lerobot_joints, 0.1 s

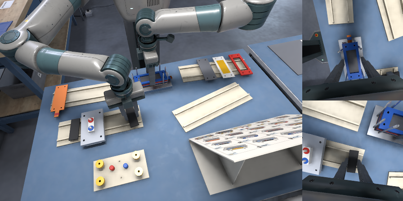R joints 82 35 -87 100 -97 89 58, 612 -164 30, 0 0 -100, -13 99 0, 35. L joints 89 11 -94 115 -93 87 15, 447 -47 59, -1 0 -100, 100 1 -1, 68. Torso joints 655. Base. Camera 954 -119 603, -56 7 -82, 20 98 -5
{"right_j1.pos": 81.6, "right_j2.pos": 34.6, "right_j3.pos": -86.8, "right_j4.pos": 100.1, "right_j5.pos": -97.2, "right_j6.pos": 89.4, "right_j7.pos": 57.8, "right_grip.pos": 28, "left_j1.pos": 88.8, "left_j2.pos": 10.8, "left_j3.pos": -93.6, "left_j4.pos": 115.3, "left_j5.pos": -92.7, "left_j6.pos": 87.0, "left_j7.pos": 15.4, "left_grip.pos": 53, "t1.pos": 654.5, "forward.pos": 0.0, "left.pos": 0.0, "turn_left.pos": 0.0}

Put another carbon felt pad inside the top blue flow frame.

{"right_j1.pos": 81.7, "right_j2.pos": 34.6, "right_j3.pos": -87.0, "right_j4.pos": 100.4, "right_j5.pos": -97.5, "right_j6.pos": 89.5, "right_j7.pos": 58.1, "right_grip.pos": 23, "left_j1.pos": 91.2, "left_j2.pos": 11.0, "left_j3.pos": -91.5, "left_j4.pos": 116.2, "left_j5.pos": -89.8, "left_j6.pos": 88.4, "left_j7.pos": 16.2, "left_grip.pos": 53, "t1.pos": 654.7, "forward.pos": -0.2, "left.pos": 0.1, "turn_left.pos": 0.0}
